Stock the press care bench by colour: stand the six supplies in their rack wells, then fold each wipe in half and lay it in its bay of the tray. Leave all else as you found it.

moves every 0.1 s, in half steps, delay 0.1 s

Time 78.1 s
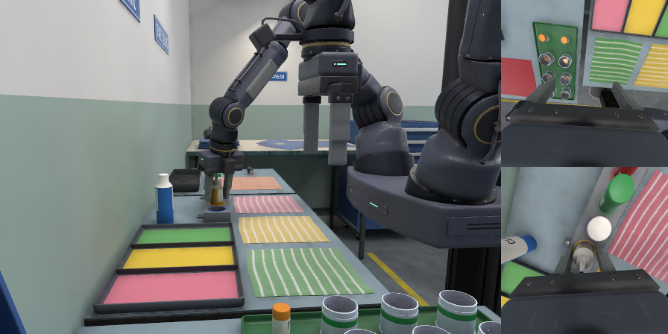C509 R477561491486598517581501559044e532444501 L524517376500600500489500599110e592423390

hold
hold
hold
R500498502
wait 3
R502490502
R502478502
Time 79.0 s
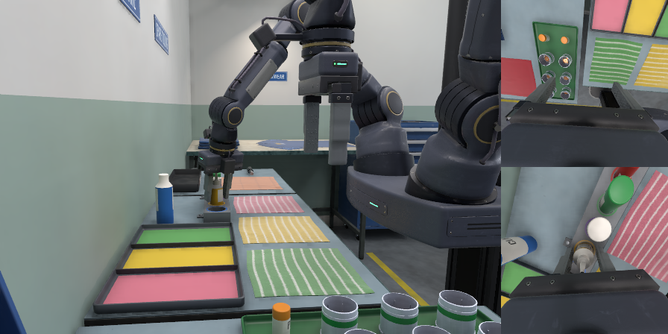C509 R476561491486598517581501559044e532444502 L524517376500600500489500599110e592423390

R504464502
R502454500
R502442500
R500432500500500500504
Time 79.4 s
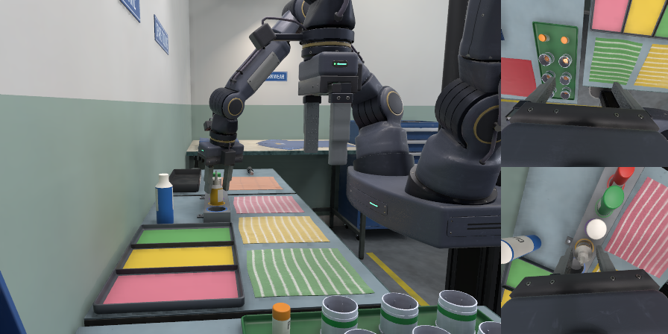C509 R477554491486598517581501559044e535441504 L524517376500600500489500599110e592423390

R498428500500498500500
R496432498500494498503
R484452492500482498500
R470474486500472500505
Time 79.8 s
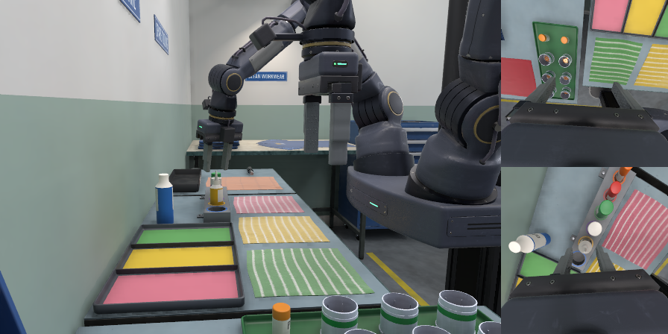C509 R476540491486598517579501561044e541435508 L524517376500600500489500599110e592423390

R462490484500466500500
R462498482500466500504
R464502484500466500500
R466500484500466500506
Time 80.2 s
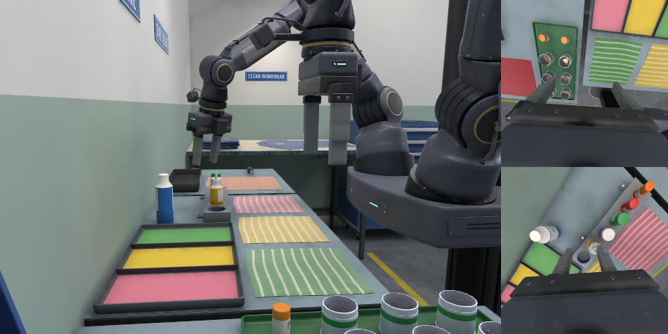C509 R468537487483598513563500577047e538437509 L524517376500600500489500599110e592423390

R466500482498466500500
R466500482498466500500
R466500482500466500500
R468502482500466500504
